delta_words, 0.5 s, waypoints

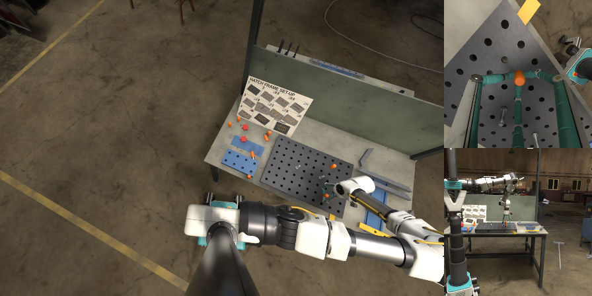R 612 1090 119, -2 100 -4, -99 -1 11, 17, tips 0 -14 198, 16 10 198, -10 6 198. Base. Camera 1970, -1 93 36, 100 1 0

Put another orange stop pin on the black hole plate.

R left 3 down 1 tipaway 0 open 17t502529488i457471473m530486486 B500500500
